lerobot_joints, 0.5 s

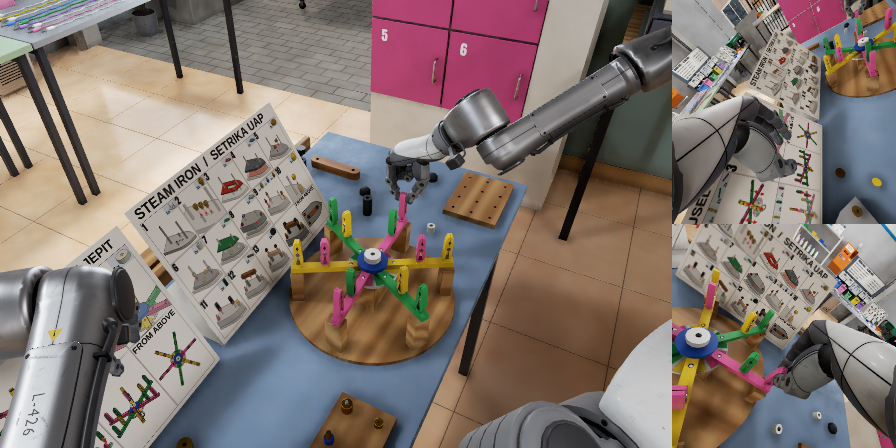R joints 108 50 -111 112 61 -34 71, 670 -27 157, 3 2 -100, 83 56 4, 0, tips 17 39 133, 17 61 135, 7 49 67, -12 47 60. L joints 110 120 -103 119 110 -56 -6, 484 532 244, 0 0 -100, -92 40 0, 32, tips 15 -27 134, 25 -75 135, 7 -75 135, -11 -44 71. Torso joints 626. Base. Camera -8 464 804, 68 -34 -66, -46 -89 -2
{"right_j1.pos": 108.4, "right_j2.pos": 50.3, "right_j3.pos": -111.1, "right_j4.pos": 112.1, "right_j5.pos": 60.6, "right_j6.pos": -34.0, "right_j7.pos": 71.3, "right_grip.pos": 0, "right_thumb_x.pos": 16.8, "right_thumb_y.pos": 39.4, "right_thumb_z.pos": 133.5, "right_index_x.pos": 17.3, "right_index_y.pos": 61.1, "right_index_z.pos": 134.9, "right_middle_x.pos": 7.4, "right_middle_y.pos": 48.9, "right_middle_z.pos": 67.4, "right_ring_x.pos": -11.6, "right_ring_y.pos": 46.9, "right_ring_z.pos": 60.1, "left_j1.pos": 110.4, "left_j2.pos": 119.7, "left_j3.pos": -103.3, "left_j4.pos": 118.7, "left_j5.pos": 109.6, "left_j6.pos": -55.6, "left_j7.pos": -6.5, "left_grip.pos": 31, "left_thumb_x.pos": 14.6, "left_thumb_y.pos": -26.5, "left_thumb_z.pos": 134.2, "left_index_x.pos": 25.3, "left_index_y.pos": -74.8, "left_index_z.pos": 135.1, "left_middle_x.pos": 6.7, "left_middle_y.pos": -75.2, "left_middle_z.pos": 135.4, "left_ring_x.pos": -10.8, "left_ring_y.pos": -43.6, "left_ring_z.pos": 71.4, "t1.pos": 625.6, "forward.pos": 0.0, "left.pos": 0.0, "turn_left.pos": 0.0}

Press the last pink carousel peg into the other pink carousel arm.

{"right_j1.pos": 107.8, "right_j2.pos": 50.0, "right_j3.pos": -111.0, "right_j4.pos": 111.9, "right_j5.pos": 59.8, "right_j6.pos": -34.0, "right_j7.pos": 71.6, "right_grip.pos": 0, "right_thumb_x.pos": 17.8, "right_thumb_y.pos": 65.4, "right_thumb_z.pos": 122.6, "right_index_x.pos": 22.2, "right_index_y.pos": 36.7, "right_index_z.pos": 123.2, "right_middle_x.pos": 7.4, "right_middle_y.pos": 48.9, "right_middle_z.pos": 67.2, "right_ring_x.pos": -11.6, "right_ring_y.pos": 47.0, "right_ring_z.pos": 60.1, "left_j1.pos": 110.3, "left_j2.pos": 119.6, "left_j3.pos": -103.3, "left_j4.pos": 118.7, "left_j5.pos": 109.6, "left_j6.pos": -55.6, "left_j7.pos": -6.5, "left_grip.pos": 31, "left_thumb_x.pos": 14.4, "left_thumb_y.pos": -25.8, "left_thumb_z.pos": 134.2, "left_index_x.pos": 25.3, "left_index_y.pos": -74.0, "left_index_z.pos": 135.1, "left_middle_x.pos": 6.7, "left_middle_y.pos": -75.6, "left_middle_z.pos": 135.4, "left_ring_x.pos": -10.8, "left_ring_y.pos": -43.6, "left_ring_z.pos": 71.5, "t1.pos": 625.5, "forward.pos": -0.1, "left.pos": 0.2, "turn_left.pos": 0.0}
